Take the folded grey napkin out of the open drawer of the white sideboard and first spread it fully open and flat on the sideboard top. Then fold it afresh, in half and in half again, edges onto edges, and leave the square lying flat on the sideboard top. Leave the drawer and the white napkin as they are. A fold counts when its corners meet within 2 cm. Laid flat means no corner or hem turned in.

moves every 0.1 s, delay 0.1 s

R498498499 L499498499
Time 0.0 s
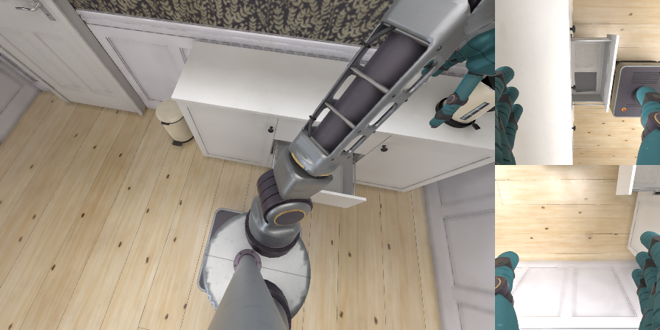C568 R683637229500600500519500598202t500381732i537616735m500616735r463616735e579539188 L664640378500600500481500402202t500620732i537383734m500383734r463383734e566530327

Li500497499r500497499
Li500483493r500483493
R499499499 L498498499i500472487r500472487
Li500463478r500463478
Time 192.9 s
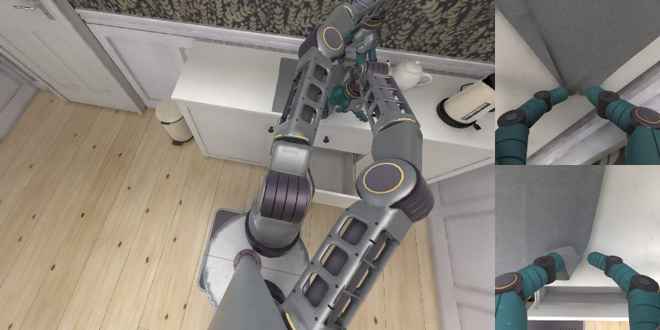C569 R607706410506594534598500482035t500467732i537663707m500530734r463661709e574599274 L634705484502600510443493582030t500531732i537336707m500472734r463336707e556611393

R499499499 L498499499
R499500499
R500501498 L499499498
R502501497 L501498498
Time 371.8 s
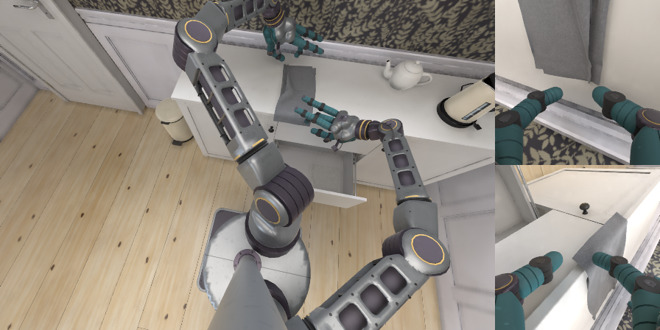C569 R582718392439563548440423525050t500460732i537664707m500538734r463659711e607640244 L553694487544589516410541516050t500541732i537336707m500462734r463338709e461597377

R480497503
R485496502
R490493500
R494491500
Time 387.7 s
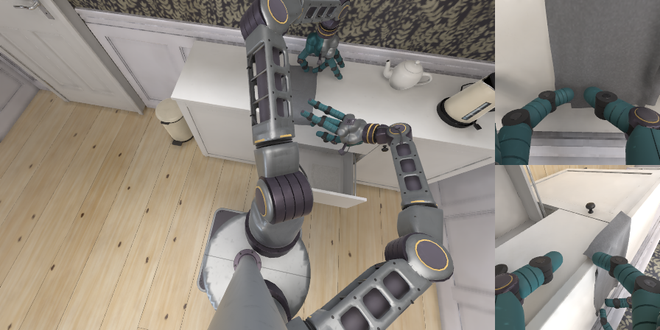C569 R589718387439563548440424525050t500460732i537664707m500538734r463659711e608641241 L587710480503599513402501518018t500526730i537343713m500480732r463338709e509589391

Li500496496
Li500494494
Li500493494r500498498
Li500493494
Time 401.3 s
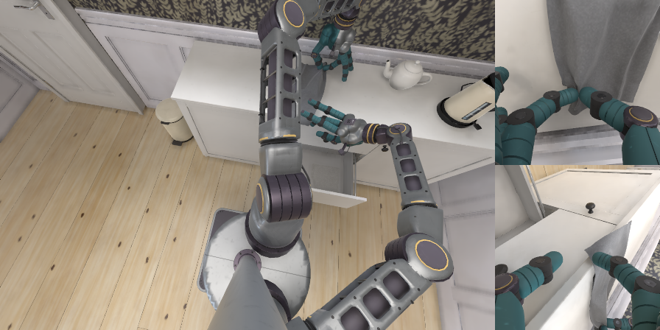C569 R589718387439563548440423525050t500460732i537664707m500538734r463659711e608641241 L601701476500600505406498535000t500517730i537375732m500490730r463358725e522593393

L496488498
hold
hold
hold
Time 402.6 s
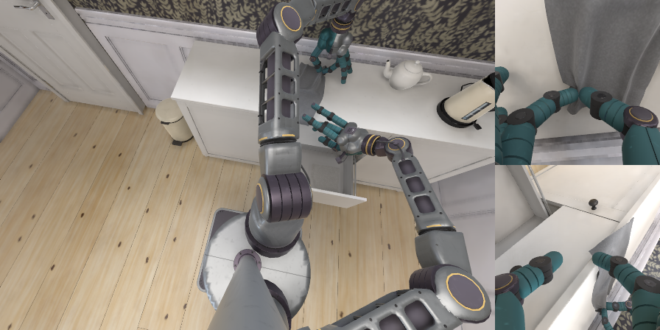C569 R591717378447563557443424531050t500460732i537664707m500538734r463659711e618636220 L602707476503600502407502536000t500517730i537375732m500490730r463358725e521598395

R518495475499505505500 L513501496501507499500
R518495476498504506500 L513498495501507499500
R518495476498503506500e503512484 L512498495501507500500
R518495477498504505500e503517483 L512498496501506500500
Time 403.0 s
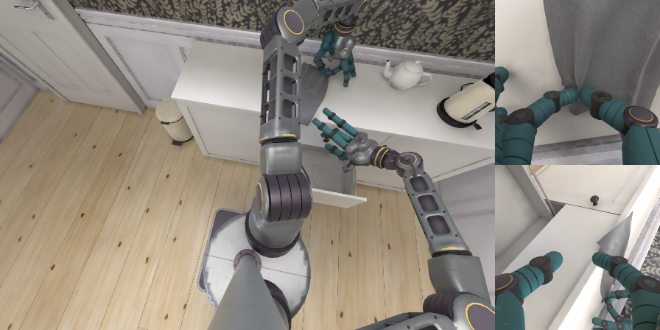C569 R599715367448560561452421537050t500460732i537664707m500538734r463659711e621636207 L608709474505600502411503545000t500517730i537375732m500490730r463358725e524601396

R517496477497504505500e502514483 L512499495501506499500
R518494478498504505500e501507483 L512498494501507499500
R520495478499505505500 L512498494500507500500
R522496480500507504500 L512498494500506500500
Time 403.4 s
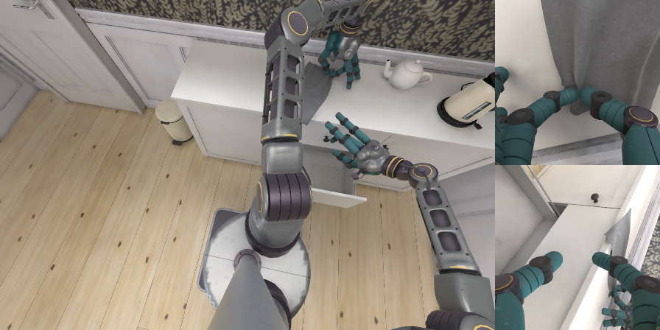C569 R607713358448558563460419543050t500460732i537664707m500538734r463659711e622640197 L614709473505600502416503554000t500517730i537375732m500490730r463358725e528602396

R522497481501509502500 L511499493500505499500
R522496483503510501500 L510498493501505499500
R523496483503511501500 L510497492501506499500
R524496483503511502500 L511497492500506500500
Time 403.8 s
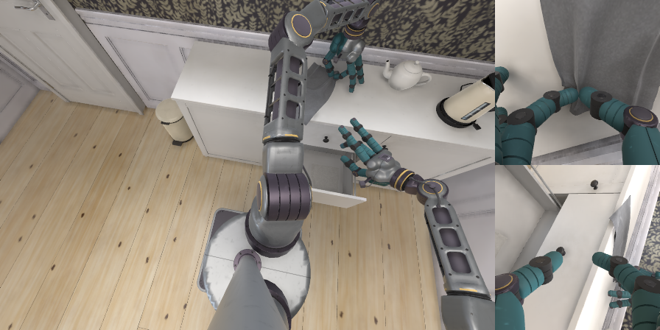C569 R617713350455555570470416546050t500460732i537664707m500538734r463659711e623641184 L619710470505600501421503561000t500517730i537375732m500490730r463358725e531604396

R523496484503511502500 L511498493500505500500
R523497485503510501500 L512498493500505500500
R523497485503510501500 L511498492500506499500
R523496485503511501500 L511498491500506499500
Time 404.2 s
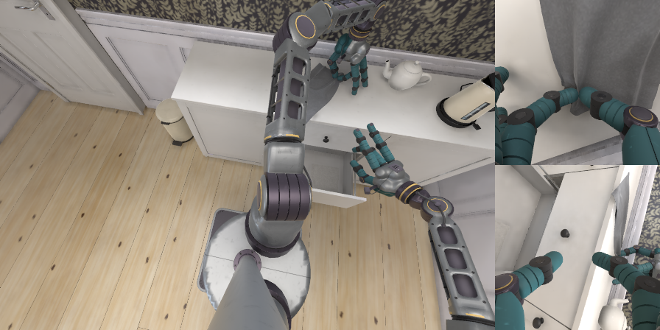C569 R628712344466551579479414547050t500460732i537664707m500538734r463659711e622642172 L624710468505600501427503568000t500517730i537375732m500490730r463358725e534605397

R524497485503511501500 L510498491500506500500
R524497485503512501500 L511498490500506500500
R524498486503513500500 L511498490501505500500
R523498487503514500500 L510498489501506499500
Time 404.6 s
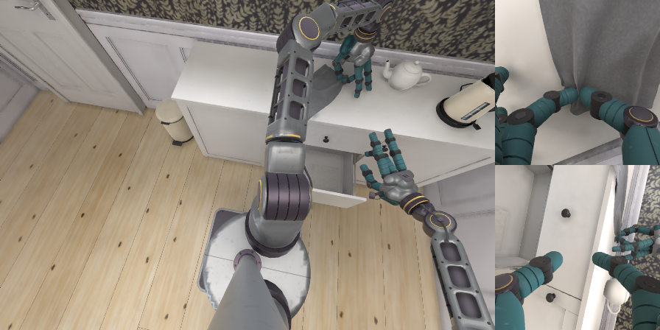C569 R639712338479547586489412546050t500460732i537664707m500538734r463659711e621643161 L630710464505600500433504574000t500517730i537375732m500490730r463358725e537606397

R523498488503514500500 L510497489500506499500
R524498489503515499500 L510498489500506500500
R525499488503515499500e498492490 L512498488500507500500
R524499488503515499500 L511498488500507500500
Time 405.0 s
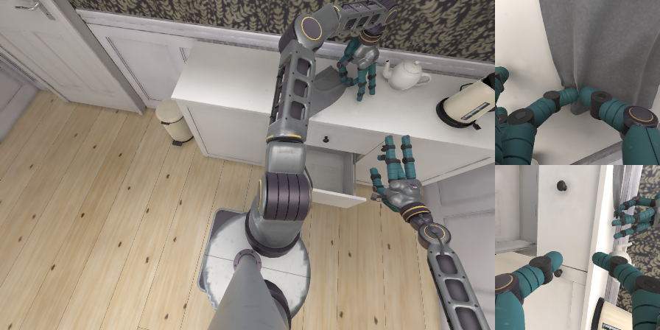C569 R651711334499543590499410543050t500460732i537664707m500538734r463659711e619639154 L635710460505600500440503580000t500517730i537375732m500490730r463358725e539606396

R523499489503514499500 L509497489499506499500
R519497492503512499500r500506494 L508497490499505499500
R515499493502510499500 L506498492500504500500
R510499495501507500500 L505498494500503500500
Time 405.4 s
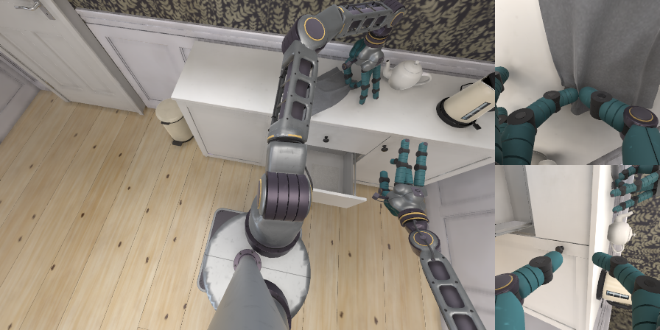C569 R662711329517538591507408538050t500460732i537664707m500538734r463659712e619632152 L639710456505600498448504585000t500517730i537375732m500490730r463358725e541606396

R506498497500505499500 L503498496
R503498498r500506494 L500498498
hold
hold
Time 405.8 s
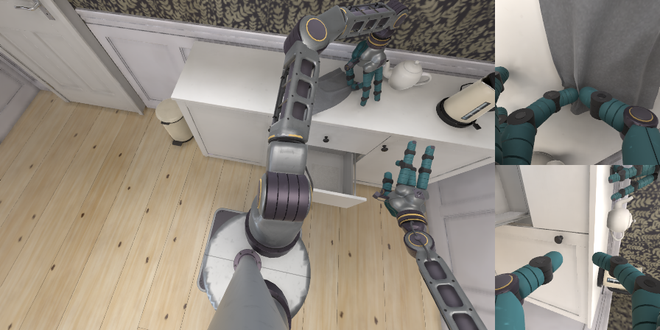C569 R666711328525537590510407535050t500460732i537664707m500538734r463658712e619627154 L641710454505600498451504587000t500517730i537375732m500490730r463358725e543606396

Rr500507494
Rr500507494
hold
hold
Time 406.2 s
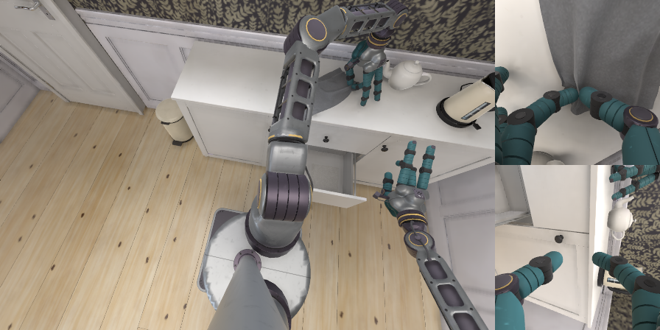C569 R666711328525537589509407536050t500460732i537664707m500538734r463662709e619627154 L641710454505600498450504587000t500517730i537375732m500490730r463358725e543606396

R498498500
hold
hold
hold
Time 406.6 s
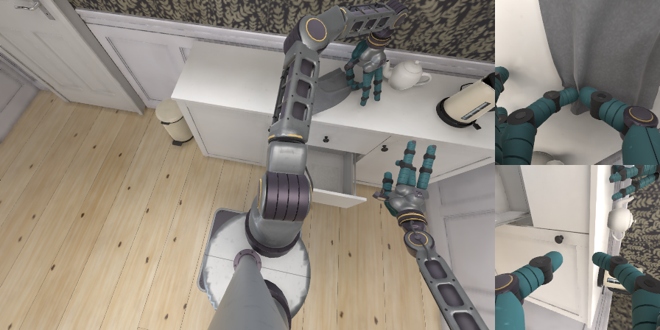C569 R665711328525537589509407536050t500460732i537664707m500538734r463664707e620626154 L641710454505600498450504587000t500517730i537375732m500490730r463358725e542606396

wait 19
R500498497 L502497494500503500500
R502498495500501500500 L506497488500505500500
R504498492 L511497481500507500500
R505498491500501500500 L513498477500509500500
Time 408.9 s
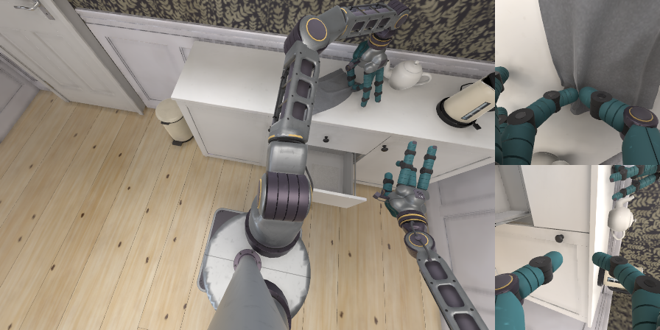C569 R666711327525537589510407536050t500460732i537664707m500538734r463664707e619626154 L643710452505600498454504589000t500517730i537375732m500490730r463358725e543606396

R505498491500502500500 L514498474500510500500
R505498491500502500500 L513497475500510500500
R505498493500502500500 L512497474500510500500
R506498494500502500500 L511497473499511500500
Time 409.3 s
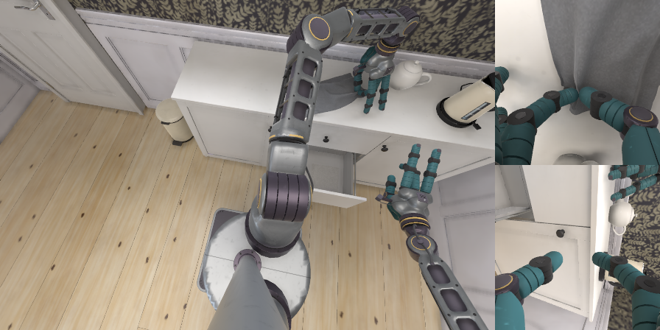C569 R669711324527537589511407536050t500460732i537664707m500538734r463664707e619626152 L649710442505600498467504594000t500517730i537375732m500490730r463358725e545605395

R506498496500503500500 L510497473499511499500
R507498497500503500500 L509497473499510499500
R506497498500503500500 L508498473499510500500
R507498497 L507498472499510500500
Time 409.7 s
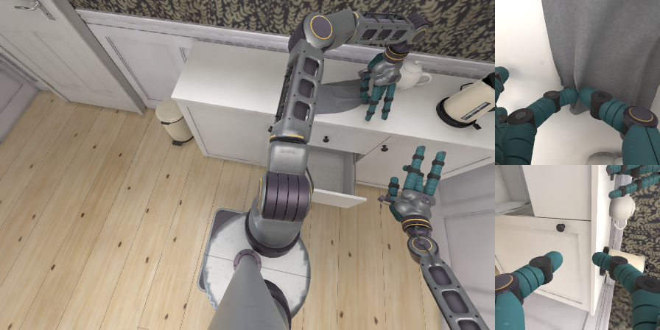C569 R672711322530537588512407535050t500460732i537664707m500538734r463664707e619624152 L653710431504600497482504598000t500517730i537375732m500490730r463358725e546603395

R507498498500502499500 L505498471499510500500
R507498498500503499500 L504497471499510499500
R506498498500503500500 L503497471499510499500
R506498498500503500500 L501498472499510500500
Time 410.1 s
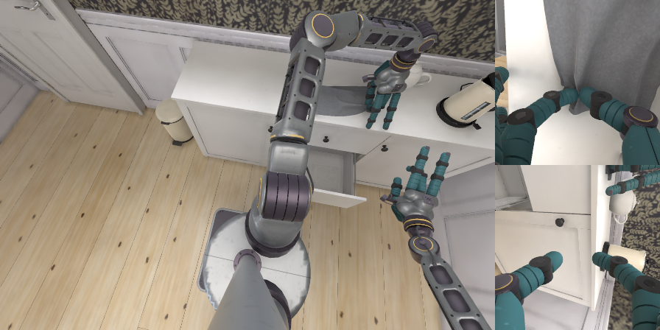C568 R675711321533537587513407535050t500460732i537664707m500538734r463664707e619623153 L657710419504600496498504600000t500517730i537375732m500490730r463358725e546602394

R506497498500503500500 L500498471498510500500
R505497498 L499497471498510500500
R504498498499502500500 L497497471499510500500
R504499498 L497497470499510500500
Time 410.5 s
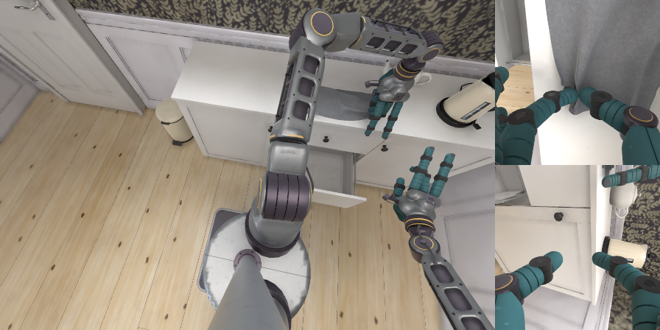C569 R678711321536537586515407534050t500460732i537664707m500538734r463664707e619621155 L657710406504600495513504599000t500517730i537375732m500490730r463358725e545600394

R503498499500502499500e502491513 L496498471499510500500
R502498499500502499500e502491513 L495498472498510500500
R501497500500502500500 L495497476498508500500
L496497481499506501500
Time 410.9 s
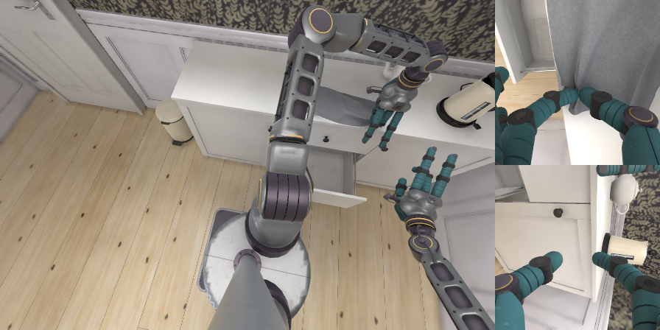C568 R680711321538537585515407534050t500460732i537664707m500538734r463664707e619618158 L656710394503600495528504596000t500517730i537375732m500490730r463358725e544598394

R500498499 L497498486499504501500
R500498499500501500500 L497498491499503500500
L498498496
hold
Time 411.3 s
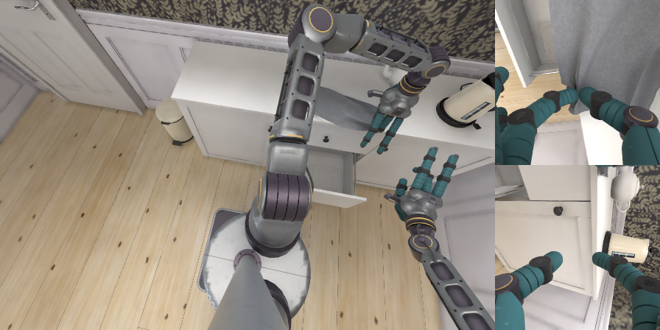C568 R681711320540537584516407534050t500460732i537664707m500538734r463664707e619617159 L655710388502600495535504594000t500517730i537375732m500490730r463358725e543597394

L499498499499500501500
hold
hold
hold
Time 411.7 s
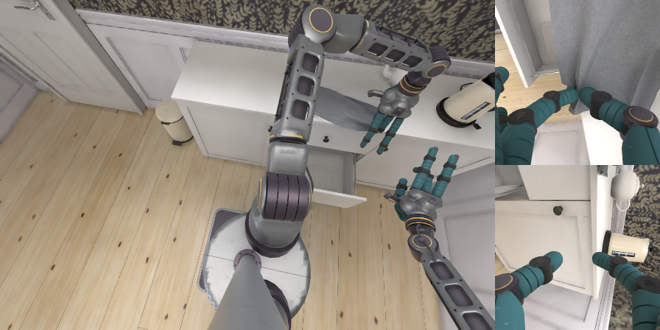C568 R681711320540537584516407534050t500460732i537664707m500538734r463664707e619616159 L655710388502600494535505593000t500517730i537375732m500490730r463358725e544598394

hold
Lt500485494i500499499m500519491r500499499
Lt500498497i500487493m500504497r500493495
Lt500517501i500475486m500481503r500487490
Lt500527502i500471482m500468504r500476481
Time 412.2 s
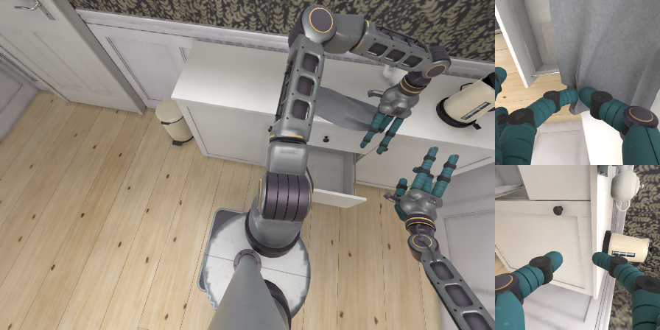C568 R681711320540537584516407534050t500460732i537664707m500538734r463664707e619616159 L655710388502600494535505593000t500518729i537368729m500490730r463358724e544598394

Lt500527503i500476483m500468505r500479483
Lt500516501i500483487m500482502
Li500490492r500494494
Lt500502500m500499500
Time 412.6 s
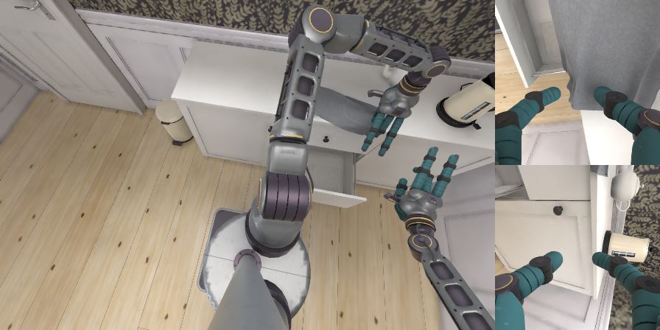C568 R681711320540537584516407534050t500460732i537664707m500538734r463664707e619616159 L655709388502600494535505593058t500544732i537337708m500458734r463336707e544598394

hold
L499497499
hold
L499495499
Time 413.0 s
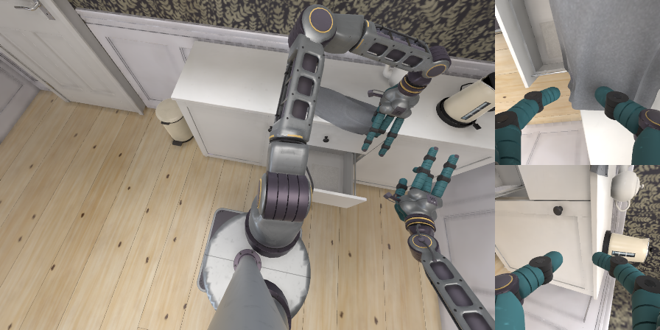C568 R681711320540537584516407534050t500460732i537664707m500538734r463664707e619616159 L655709388502600494535505593060t500545732i537337708m500457734r463336706e544598394

L499494499
L499491500
R498499500500499499500 L497485500
R493502504501498499500 L494472502502498499500
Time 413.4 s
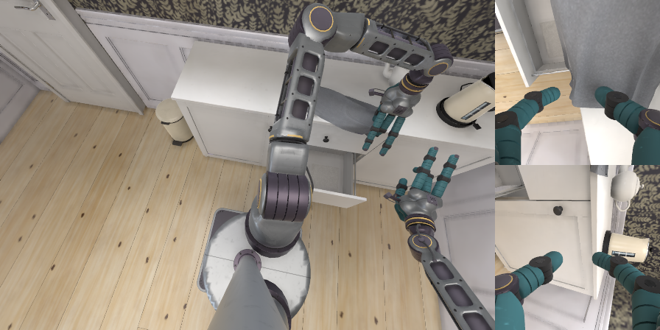C568 R681711320540537584516407534050t500460732i537664707m500538734r463664707e619616159 L655707388502600494535505593060t500545732i537337708m500457734r463336706e544597393

R488505508502497499500 L488462504503497498500
R484506510503496499500 L480461507503498498500
R483509511503495499500 L473467510502499498500
R484510513503495499500 L467474513501501497500
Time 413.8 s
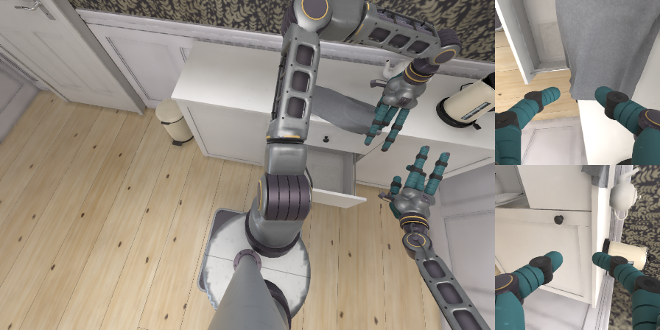C568 R676714324536535587513406532050t500460732i537664707m500538734r463664707e620623158 L649693390505600499532500595060t500545732i537337708m500457734r463336706e536587391

R483510514503495499500 L463480514500502496500
R483510514504495499500 L460483515500502496500
R483510515503495499500 L459485515499501496500
R484510517503495499500 L459487514499501497500
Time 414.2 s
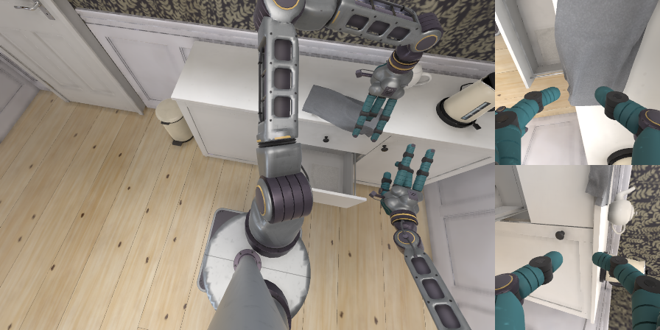C568 R669719331529531591509405530050t500460732i537664707m500538734r463664707e620639156 L634685396512599501535495594060t500545732i537337708m500457734r463336706e517578388

R484510520504495499500 L458491514499502497500
R485511522504495500500 L458495513499502497500
R487510522503496500500 L458498512499502497500
R488508519503496499500 L464499510500502498500
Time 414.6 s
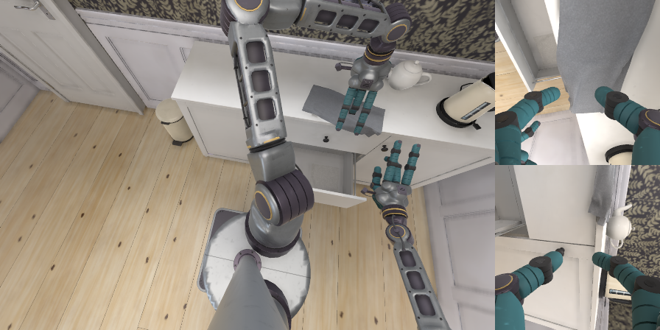C568 R663724341522527594506404527050t500460732i537664707m500538734r463664707e617659158 L617681402518598500537493593060t500545732i537337708m500457734r463336706e495577384

R491505515503497499500 L473499508500501498500
R494504509 L482499504
R496501506502499500500 L488499503499500500500e493508501
L493499501
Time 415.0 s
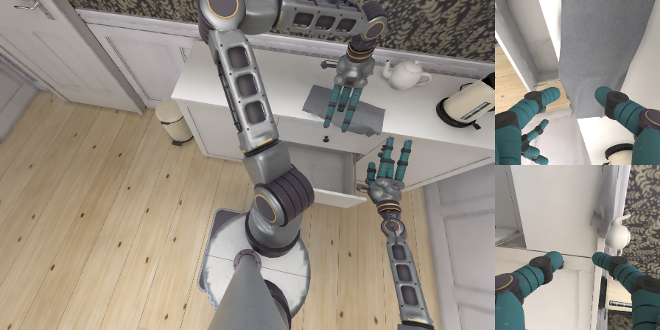C568 R660727347518525595504403525050t500460732i537664707m500538734r463664707e614674161 L607681405522598500538491592060t500545732i537337708m500457734r463336706e481579380

hold
hold
hold
R498499499 L499498499
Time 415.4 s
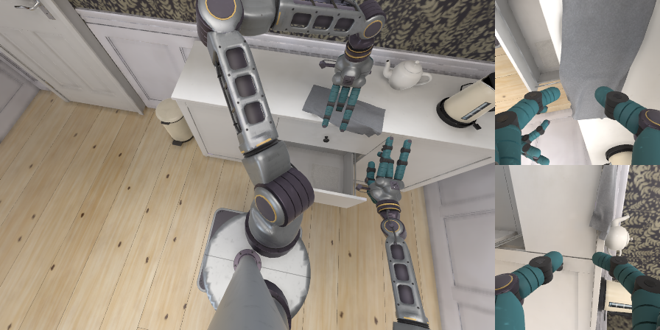C568 R660727347517524596504403524050t500460732i537664707m500538734r463664707e612678161 L606682406521598500538492592060t500545732i537337708m500457734r463336706e480580380

hold
R499498500 L499498499
hold
hold
